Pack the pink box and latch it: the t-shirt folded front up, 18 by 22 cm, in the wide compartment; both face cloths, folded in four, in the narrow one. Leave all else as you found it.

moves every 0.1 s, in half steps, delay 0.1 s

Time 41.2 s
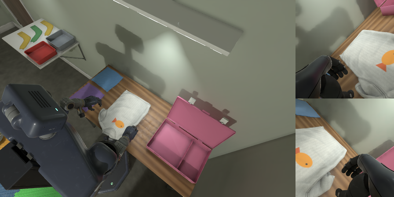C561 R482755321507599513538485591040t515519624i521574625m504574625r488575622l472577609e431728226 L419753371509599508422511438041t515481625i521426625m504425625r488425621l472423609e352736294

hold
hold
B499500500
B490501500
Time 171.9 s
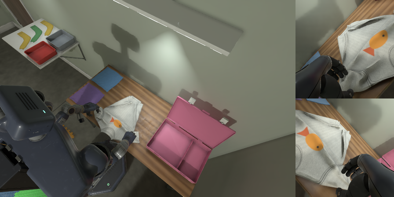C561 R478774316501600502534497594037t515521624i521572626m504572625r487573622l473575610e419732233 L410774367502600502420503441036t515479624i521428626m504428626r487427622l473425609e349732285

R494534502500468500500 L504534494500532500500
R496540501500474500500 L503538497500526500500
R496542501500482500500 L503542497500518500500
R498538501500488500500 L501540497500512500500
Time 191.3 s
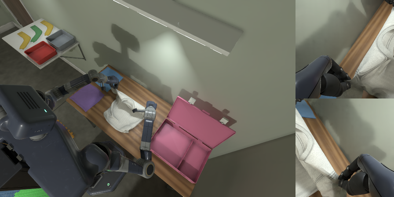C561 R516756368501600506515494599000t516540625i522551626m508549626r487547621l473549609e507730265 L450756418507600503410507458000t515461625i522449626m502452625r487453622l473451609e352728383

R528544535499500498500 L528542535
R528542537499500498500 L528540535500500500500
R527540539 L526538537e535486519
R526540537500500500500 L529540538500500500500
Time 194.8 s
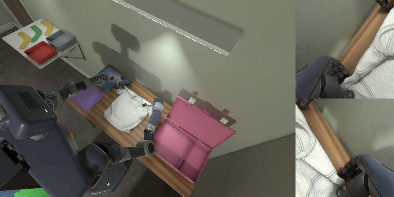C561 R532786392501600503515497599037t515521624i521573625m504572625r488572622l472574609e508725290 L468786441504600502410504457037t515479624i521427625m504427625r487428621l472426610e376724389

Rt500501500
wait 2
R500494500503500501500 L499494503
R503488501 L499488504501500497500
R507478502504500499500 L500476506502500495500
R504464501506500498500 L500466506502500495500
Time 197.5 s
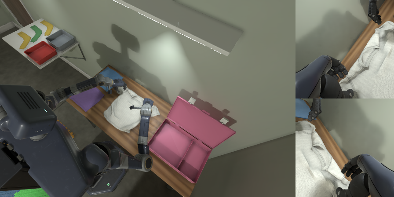C561 R510765380502600510516490598036t515521624i521573626m504572625r488573622l472574609e505733272 L460764417510599505410511457037t515479625i521427625m504427625r487427621l472425609e358731382

R461516510498502501500 L481500483500498500500
R459518511 L478498480500498500500
R459520511497502499500 L476500475498498501500
R460522512497504499500 L474500475499496503500
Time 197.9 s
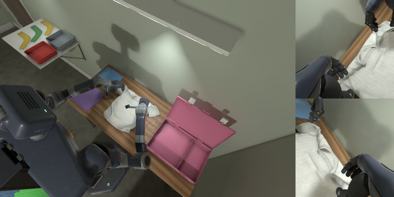C561 R502769382501600508517492598036t515521624i521573626m504572625r488573622l472574609e502734275 L456764413510599505411511456037t515479625i521427625m504427625r487427621l472425609e355733378

R462524514496504501500 L473500474
R464526517 L473498474500498500500
R466526519498502501500 L473498474500498500500e481510477
R468528518 L473498472499496503500
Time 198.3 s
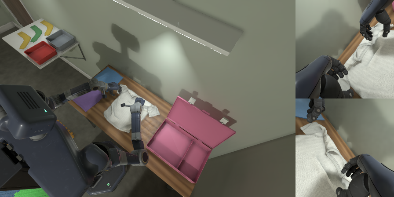C561 R494775386501600506519494598036t515521624i521573626m504572625r488573622l472574609e499736279 L450764408509599505412510454037t515479625i521427625m504427625r487427621l472425609e351736372

R469528520498502501500 L473498472499496503500
R471530519 L473500472499496503500
R475532518 L473500472499496503500
R476532517499500498500e496496523 L471500468499496503500
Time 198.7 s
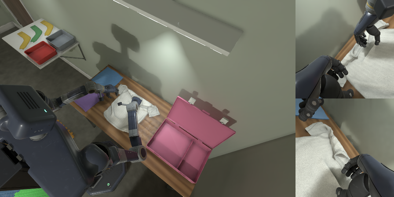C561 R487782390501600504520496598036t515521624i521573626m504572625r488573622l472574609e497737284 L444764402508600504413509451037t515479625i521427625m504427625r487427621l472425609e347739366

R481528518 L471500466499496503500
R496516523500500500500 L473500467500496500500e482506468
R510508528 L476498468500498500500
R522502532 L476498468
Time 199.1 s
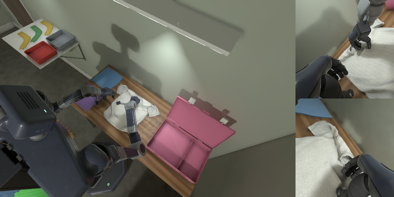C561 R485787395501600503520496598036t515521624i521573626m504572625r488573622l472574609e496736290 L438764395507600504415508448037t515479625i521427625m504427625r487427621l472425609e343742357

R528500535 L478500468499498503500
R528496537 L478500468499496503500
R528496537 L477500466499496503500
R528494537 L478500468
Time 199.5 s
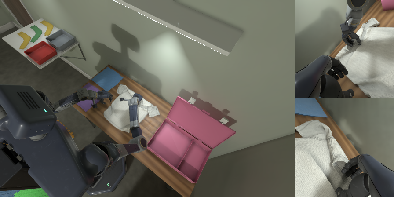C561 R491787403501600503520497598036t515521624i521573626m504572625r488573622l472574609e497732297 L433764388506600504416507446037t515479625i521427625m504427625r487427621l472425609e338742352

R528494537 L478500470499498503500e471482502
R528494535502500499500 L479502471e466472517
R528492535504500499500 L482504473498500501500e464468524
R528490535 L482508475498500501500e467468525
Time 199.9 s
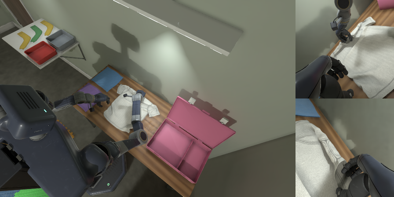C561 R497786412501600504520496598036t515521624i521573626m504572625r488573622l472574609e498726305 L429765382505600503417506445037t515479625i521427625m504427625r487427621l472425609e331737352

R526486531504500501500 L482510475e471468525
R519474517506500500500 L484512474499500503500e475468526
R513462502508500497500 L489514474e481470524
R509456490 L493514481e488478519
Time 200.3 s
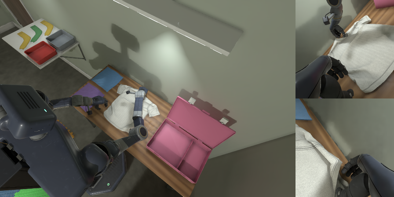C561 R502782418501600507520493598036t515521624i521573626m504572625r488573622l472574609e497722311 L425767377504600502417504445037t515479625i521427625m504427625r487427621l472425609e324730357

R505458483504500499500 L498512488e495488515
R504464482 L499510492e499492515
R503474484 L502506495e502492516
R500482489 L501504497e502490518
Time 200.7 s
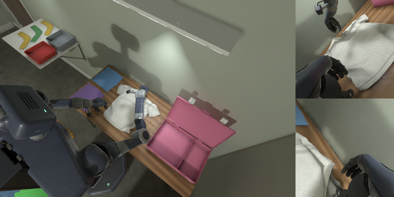C561 R503774415503599510520490597036t515521624i521573626m504572625r488573622l472574609e501722306 L425770375503600502417504445037t515479625i521427625m504427625r487427621l472425609e322726360

R500488494 L499502498
R501494496 Le502494510
hold
hold
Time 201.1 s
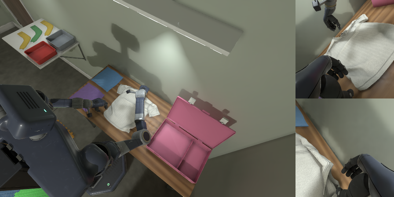C561 R503772414502600510520490597036t515521624i521573626m504572625r488573622l472574609e502722305 L425770375503600502417504445037t515479625i521427625m504427625r487427621l472425609e322725363

hold
R498500494503502501500 L499502498500502500500
R498502490500504500500 L499504498500506500500
R501504485498506501500 L501508496500512500500
R499508481498510501500 L501512496500516500500
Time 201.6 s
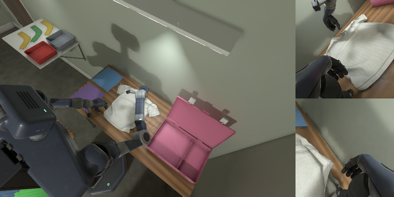C561 R503772413502599510521490597036t515521624i521573626m504572625r488573622l472574609e502723304 L425771375503600502415504447037t515479625i521427625m504427625r487427621l472425609e322724364

R500514477496512501500 L501518496500522500500
R499520475496514501500 L500526494500528500500
R501524478496516501500 L498532494500530500500
R501528485494516502500e494506502 L499534496500528500500
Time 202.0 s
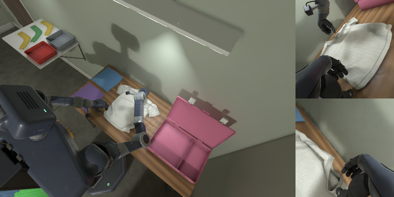C561 R503775409502600507530492595036t515521624i521573626m504572625r488573622l472574609e501726301 L425775374503600502408504462037t515479625i521427625m504427625r487427621l472425609e321718369

R501532491496514501500 L499538498500520500500
R501532496498510501500 L499542498500514500500
R499528496498506501500 L501536497500508500500
R499522496498504501500 L501528496500506500500
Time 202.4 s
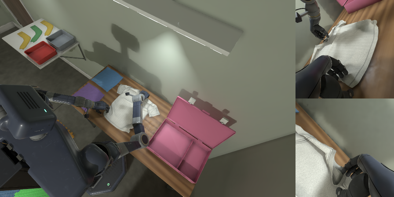C561 R504782407502600504540495592036t515521624i521573626m504572625r488573622l472574609e499727301 L425784374503600501403503477037t515479625i521427625m504427625r487427621l472425609e322713376

R501514496 L501518497
R501508496 L499512498500502500500
R499504498
hold
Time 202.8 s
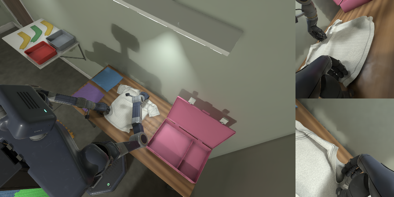C561 R504786406501600503541497591036t515521624i521573626m504572625r488573622l472574609e498728302 L425788374503600501402503480036t515479625i521428625m504427625r487427621l472425609e323714377

L499502498
hold
Rt500504500i500495500m500496500r500496500l500495500 Lt500495500i500503500m500504500r500504500l500504500
Rt500505500i500494500m500495500r500495500l500494500 Li500504500m500505500
Ri500494500m500495500r500495500 Lt500494500i500504500m500505500r500504500l500505500
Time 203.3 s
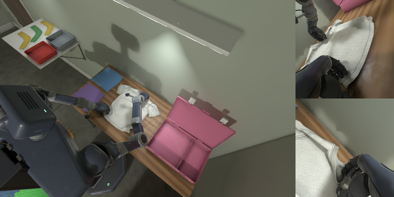C561 R504786406501600503541496591032t515523624i521570626m504570625r488571622l472572609e498728302 L425788374503600501402503480034t515478625i521429625m504429625r487429621l472427609e323714377

Rt500504500i500494500m500495500r500495500l500495500 Lt500495500i500504500m500505500r500504500l500505500
Rt500504500i500494500m500495500r500495500l500495500 Lt500495500i500504500m500505500r500504500l500505500
Ri500494500m500495500r500495500l500495500 Lt500495500i500504500m500505500r500504500l501506500
Rt500504500i500494500m500495500r500495500l501495500 Lt500495500i500504500m500505500r500504500l501506500
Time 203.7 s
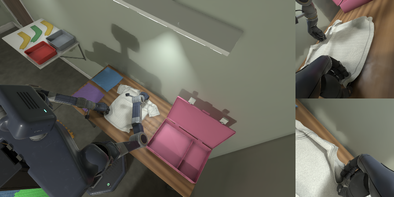C561 R504786406501600503541496591020t515528624i521563626m504564625r488564622l472565609e498728302 L425788374504600501402504481022t515472625i521433625m504435625r487434621l472433609e323714377

Rt500504500i500494500m500495500r500495500l501495500 Lt500495500i500504500m500505500r500504500l500506500
Rt500504500i500494500m500495500r500495500l500495500 Lt500495500i500504500m500505500r500504500l500506500
Rt499504500i500493500m500495500r500495500l500496500 Lt500495500i500505500m500505500r500504500l500506500
Rt499504500i500493499m500495500r500495500l500496500 Lt500495500i500505500m500506500r500504500l500506500
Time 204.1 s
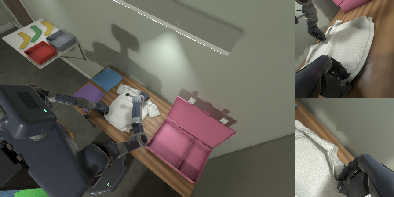C561 R504786406501600503541496591009t516533624i521556626m504558625r488558622l472559609e498728302 L426788374504600501402504481012t515466625i521438625m504440626r487439621l472441610e323714377

Rt500504500i500493499m500495500r500495500l500495500 Lt500494500i500505500m500506500r500504500l500506500
Rt500505500i500494499m500495500r500495500 Lt500494500i500505500m500506500r500504500l500506500
Rt500505500m500495500r500495500l500495500 Lt500494499i500505500m500506499r500505500l500506500
Rt500506500m500494500r500495500l500495500 Lt500492499i500505500m500506499r500505500
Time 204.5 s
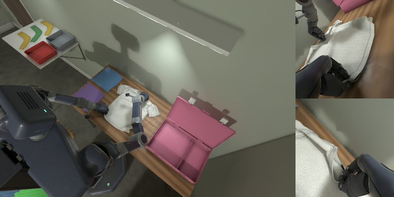C561 R504786406501600503541496591000t515536625i522550625m504552626r488552622l472554609e498728302 L426788374504600501402504481002t515461625i521443626m504446626r487444621l472448610e323714377

Rt500507500r500495500l500495500 Li500506500m500502499r500505500
Ri499498499m500498499 Lt500497499i500507499m500501499r500505500
Rt501509497i499495498m500497498 Li500509498r500505500
Rt502514495i499492497m500495497 Lt500491497i499506498m500504498
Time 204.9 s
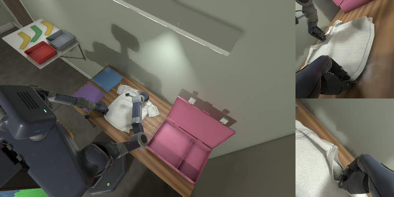C561 R504786406501600503541496591000t514538626i521551626m504550626r488547622l472549609e498728302 L426788374504600501402504481001t515462626i521446627m504446626r487450622l472451610e323714377

Rt502515495i499491497 Lt501486496i499506497m500505498
Rm501495498 Lt501482495i499507497m500506498
hold
hold
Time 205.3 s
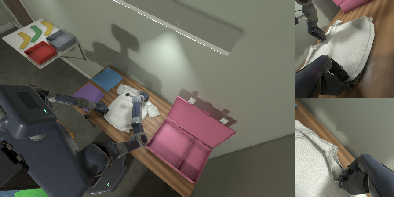C561 R504786406501600503541496591000t514538626i522550626m503549626r488547622l472549609e498728302 L426788373504600501402504481000t515461626i521447626m504446626r487453622l472451610e323714377

hold
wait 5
R501496497 L497502499
R501490497t503523491i498488495m501493496 L497500499t502476490i498513495m501508496
R502482499t504534484i497482492m501490495 L495494498t504465484i498519492m501511495
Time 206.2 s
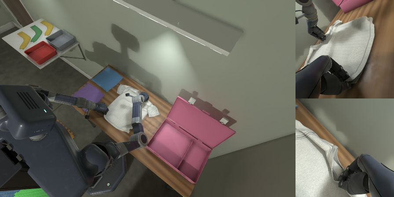C561 R504786406501600503541496591000t514538626i522550626m504549626r488547622l472549609e498728302 L426788373504600501402504481000t515461626i522446626m504446626r487453622l472451610e323714377

R503476503502502499500t505538480i497479490m501489494 L494490496t505461480i498521490m501513494
R510474509505502496500 L493486492i499522490
R518478515507502495500t505538480m501488493 L490486489t506462480
R525484521509502497500 L484492487t506462480m502513493
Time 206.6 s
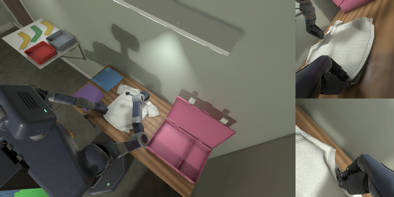C561 R505782408503600505542494591000t514540625i522548625m504549626r488547622l472549609e499727302 L424786373503600501402503480000t514459625i521447626m503446627r487453622l472451610e322713377

R528490524509502497500 L482496485
R526494525509502495500 L482496485
R526498525511502494500e500486517 L481498483
R528504524511502496500 L483500483
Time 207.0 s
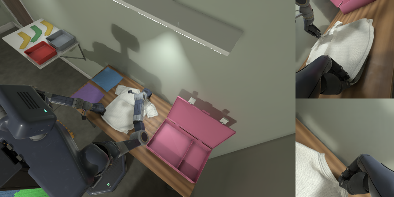C561 R511780413506599511543488589000t514540625i522548625m504549626r488547622l472549609e499725305 L421785370503600501402503480000t514458625i521447626m502446627r487453622l472451610e319711374

R526512520509502497500 L483502483
R521514516509502495500 L486502486
R515512512507500495500 L490500489
R511510507506500498500 L495500491
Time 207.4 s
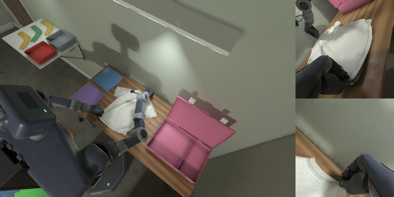C561 R516782419509598518544480588000t514541625i522548625m504549626r488547622l472549609e498723309 L417785367503600501402503480000t514458625i521447626m502446627r487453622l472451610e316711370

R508504504 L496500495
R502502499
hold
hold
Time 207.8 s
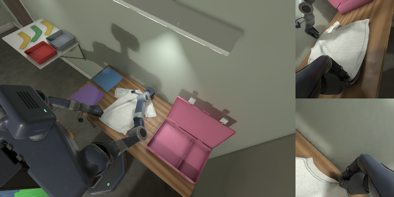C561 R518784420510597520543478587000t514541625i522548625m504549626r488547622l472549609e497723310 L416786366503600501402503480000t514458625i521447626m502446627r487453622l472451610e315711369

hold
hold
R501498497
hold
hold
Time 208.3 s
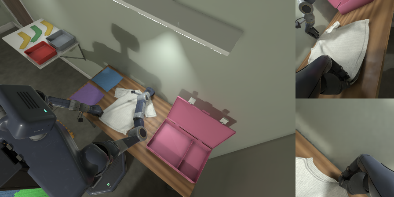C561 R518784420510597520544478587000t514541625i522548625m504549626r488547622l472549609e497723310 L416786366503600501402503480000t514458625i521447626m502446627r487453622l472451610e315711369

R501498497
hold
hold
hold
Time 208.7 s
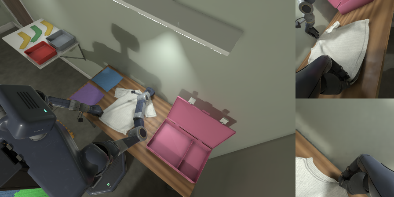C561 R518784420510597520544478587000t514541625i522548625m504549626r488547622l472549609e497723310 L416786366503600501402503480000t514458625i521447626m502446627r487453622l472451610e315711369

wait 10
R499504492498500501500
R499508485
R498510484496500501500
R496510484
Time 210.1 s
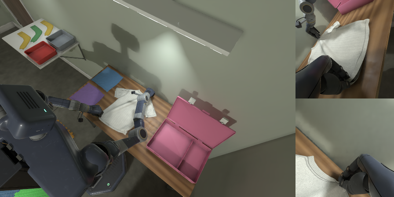C561 R518785419509598519544479587000t514541625i522548625m504549626r488547622l472549609e497724309 L416786366503600501402503480000t514458625i521447626m502446627r487453622l472451610e315711369

R497508491498500501500
hold
hold
hold
R501498496
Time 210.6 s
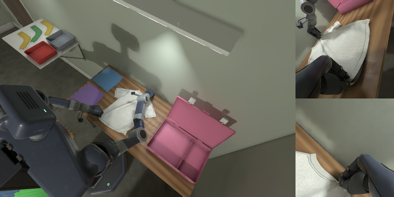C561 R517786417509598517544481588000t514541625i522548625m504549626r488547622l472549609e497724308 L416786366503600501402503480000t514458625i521447626m502446627r487453622l472451610e315711369

hold
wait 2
Rt505532484i497484492m501491495r500502500l500502500
Rt503513493i499502500m500503498r499511501l499510501
Rt501491499i500515501m500515500r499520500l499517501
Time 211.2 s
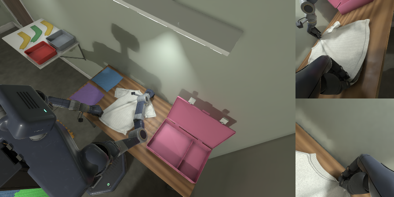C561 R517786417509598517544481588000t514541625i522548625m504549626r488548622l472550609e497725308 L416786366503600501402503480000t514458625i521447626m502446627r487453622l472451610e315711369

Rt501482500i500520501m501519500r500521500l500518500
Rt501478501i499520500m501519500l501511500
Rt500486501i499512499m500510500l501508499
Rt500495500i499503499m500503500l501505500
